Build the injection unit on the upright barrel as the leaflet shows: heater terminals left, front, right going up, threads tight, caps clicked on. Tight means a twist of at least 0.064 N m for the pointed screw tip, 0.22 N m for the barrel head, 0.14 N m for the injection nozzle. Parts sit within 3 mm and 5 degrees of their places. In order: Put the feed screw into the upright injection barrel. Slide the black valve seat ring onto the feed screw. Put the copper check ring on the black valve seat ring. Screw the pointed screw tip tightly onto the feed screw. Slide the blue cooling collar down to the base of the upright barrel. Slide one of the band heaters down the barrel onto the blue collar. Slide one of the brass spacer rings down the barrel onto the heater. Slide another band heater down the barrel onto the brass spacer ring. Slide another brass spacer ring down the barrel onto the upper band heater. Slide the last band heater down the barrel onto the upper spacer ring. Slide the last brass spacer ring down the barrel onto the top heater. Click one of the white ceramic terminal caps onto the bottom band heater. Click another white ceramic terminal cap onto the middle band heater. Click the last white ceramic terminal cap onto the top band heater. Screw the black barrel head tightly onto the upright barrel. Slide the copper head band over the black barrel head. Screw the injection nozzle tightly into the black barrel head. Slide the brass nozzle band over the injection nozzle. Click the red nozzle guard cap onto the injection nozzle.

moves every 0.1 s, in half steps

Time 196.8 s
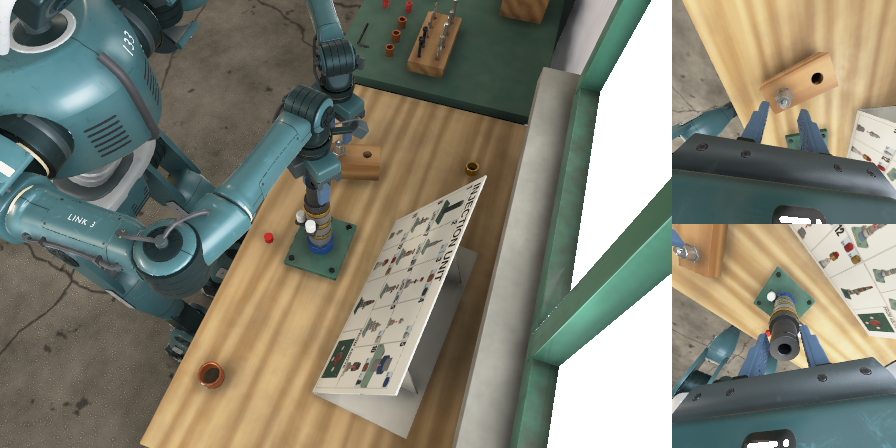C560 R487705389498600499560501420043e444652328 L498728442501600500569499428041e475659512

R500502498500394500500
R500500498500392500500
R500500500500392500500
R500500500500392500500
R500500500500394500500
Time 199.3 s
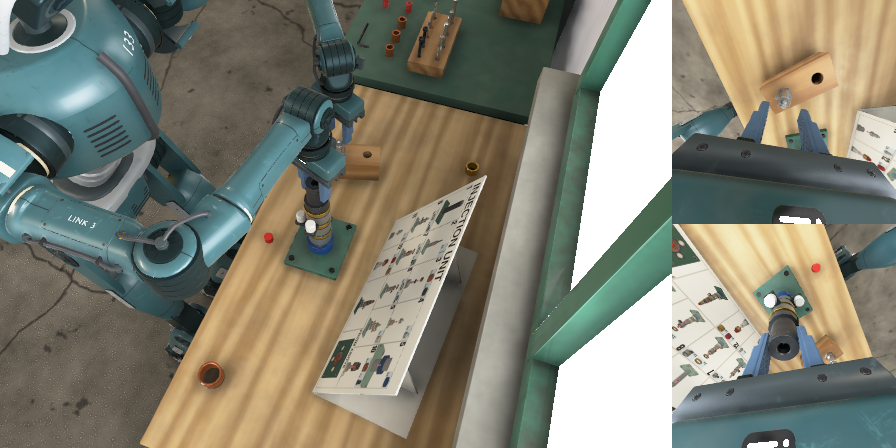C560 R487706390501600501425501566035e444653328 L498728442501600500569499428041e475659512

R502500500500508500500
R502500500500544500500
R502500500500582500500
R502500500500602500500
R500500500500606500500
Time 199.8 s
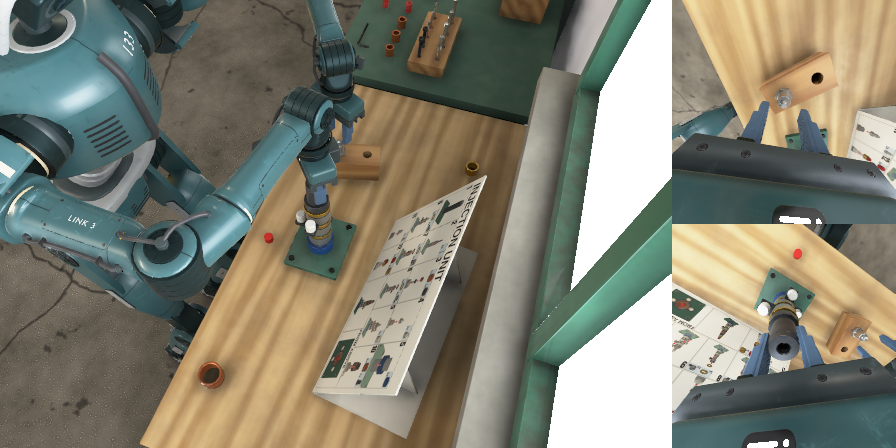C560 R487706390502600500474501597035e444653328 L498728442501600500569499428041e475659512

R500500500500608500500
R500500502500606500500
R500498502500604500500
R500498502500606500500
R500498502500604500500
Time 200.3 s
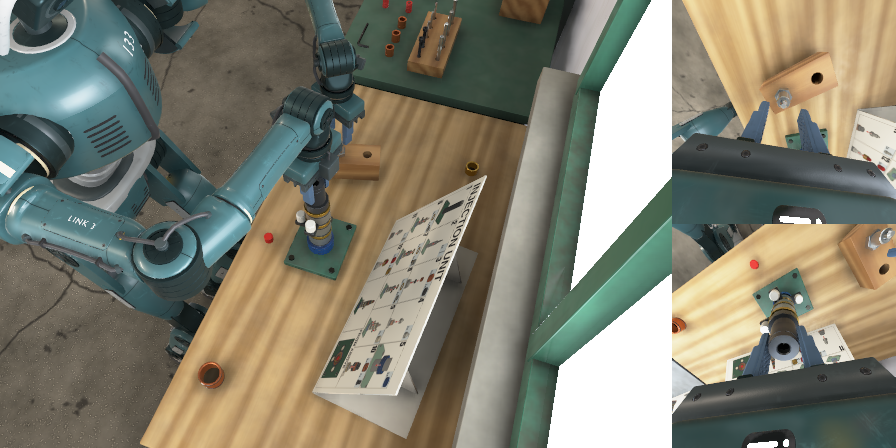C560 R488706389501600499565501576035e444653327 L498728442501600500569499428041e475659512

R500498502500606500500
R501498504500604500500
R501498504500604500500
R501498504500596500500
R501498504500584500500
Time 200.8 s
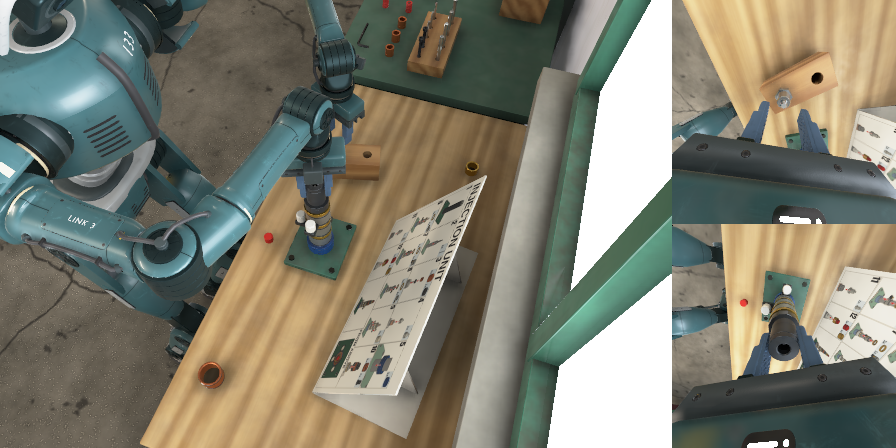C560 R487706389499600498600501497035e444653327 L498728442501600500569499428041e475659512

R502498502500570500500
R502498500500554500500
R502498498500530500500
R502498500500512500500
R502498500
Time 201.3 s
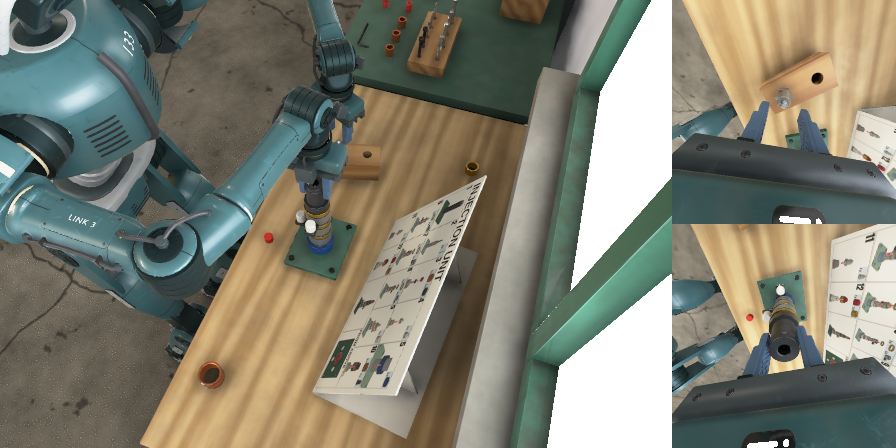C560 R487706389499600499594501466035e444653328 L498728442501600500569499428041e475659512

hold
R502498500500506500500
R502498500500532500500
R502498500500556500500
R500498500500546500500
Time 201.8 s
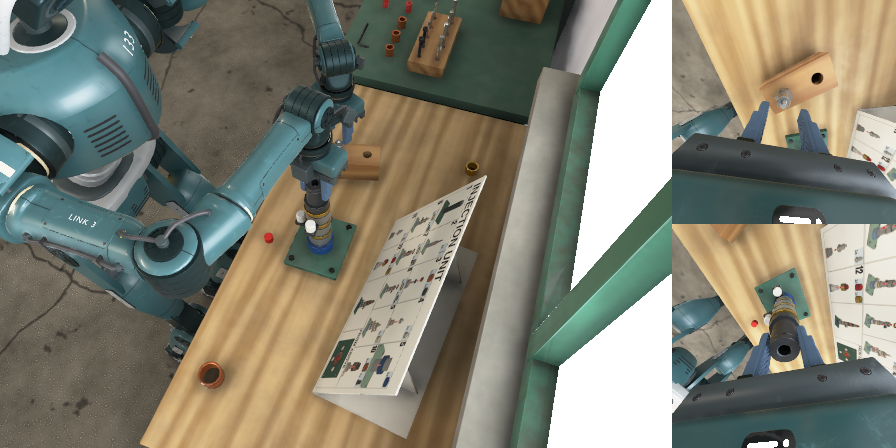C560 R487706389499600499583501444035e444653328 L498728442501600500569499428041e475659512

hold
hold
R500500500500504500500
hold
hold
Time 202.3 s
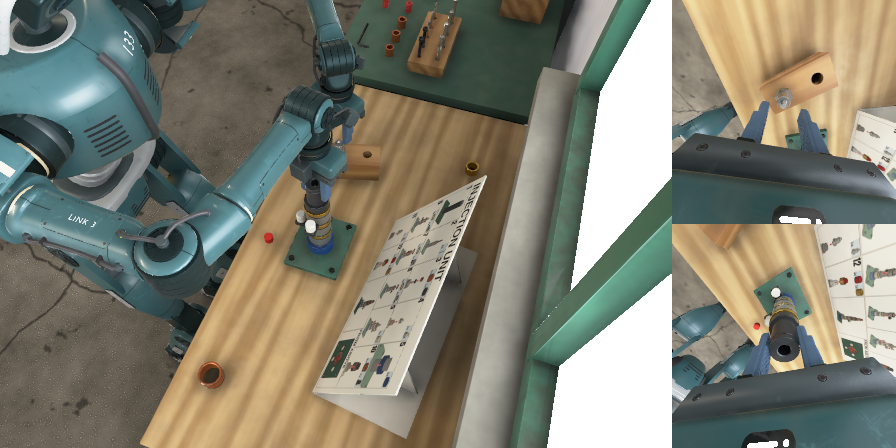C560 R487706389498600499580501440035e444653328 L498728442501600500569499428041e475659512

R500500500500502500527
hold
hold
hold
hold
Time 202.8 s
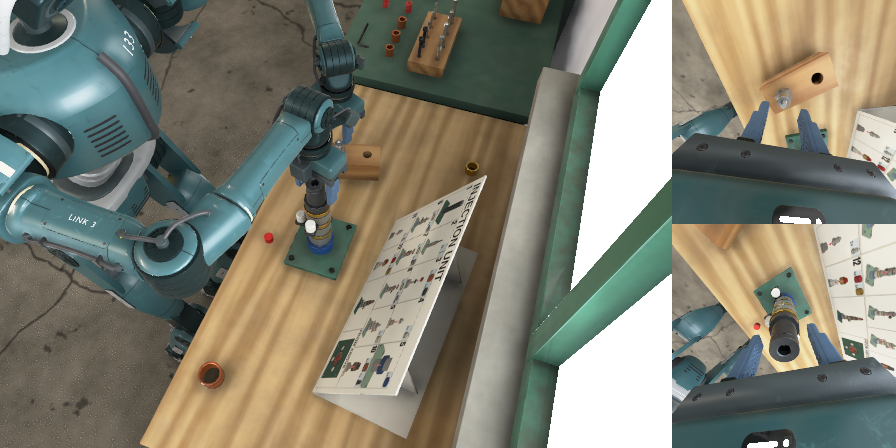C560 R487706389498600499580501440063e444653328 L498728442501600500569499428041e475659512

hold
R500498500
R498486498
R497472495
R497454495502496498500
R493446491502492498500
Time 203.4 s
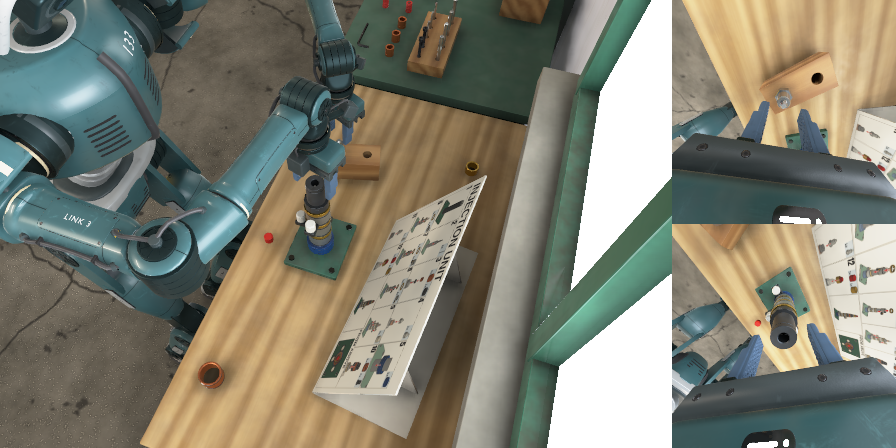C560 R487700388499600500580501440063e444650327 L498728442501600500569499428041e475659512

R475468466507482497500
R458502439509474495500
R448526424511472495500
R445538421511472495500
R444542423508474497500
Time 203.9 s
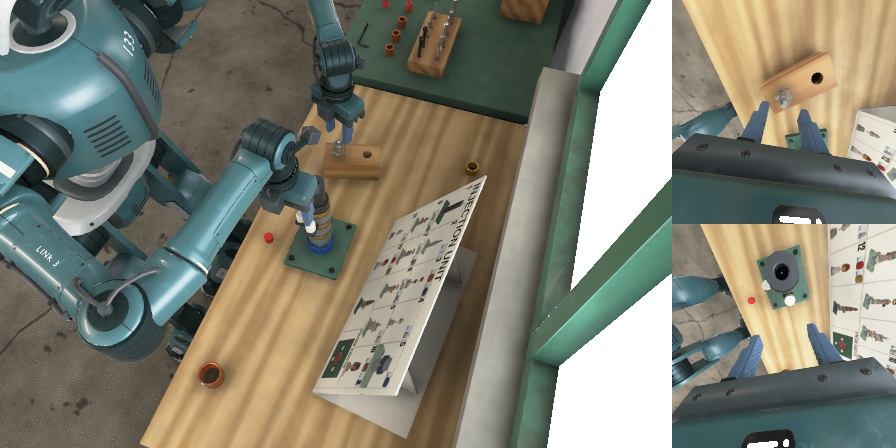C560 R476700373503600507591501459063e432653307 L498728442501600500569499428041e475659512

R447544422508476497500
R449546422508476497500
R447550422508478499500
R447556422508478499500e405522444
R448558424508478499500
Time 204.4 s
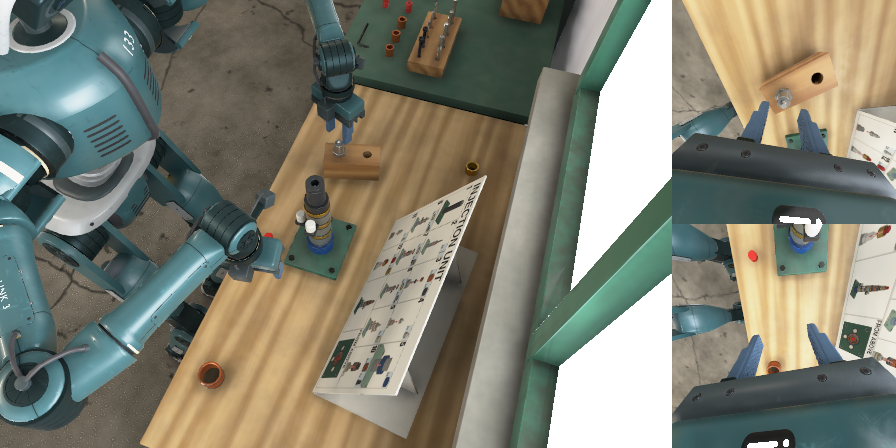C560 R461715350503599517598500482063e408661289 L498728442501600500569499428041e475659512

R450556426508478499500
R448556428508478501500
R448556426508478501500
R448558424508478499500
R446560424508476499500
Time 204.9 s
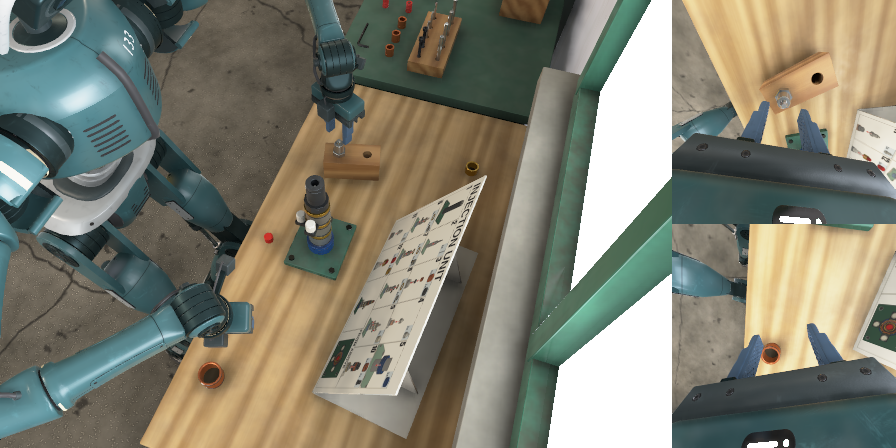C560 R448729333499597524600501500063e384665281 L498728442501600500569499428041e475659512

R447558432508476501500
R452556443508478501500
R458552452508478501500
R469542465506482501500
R483530477504486501500
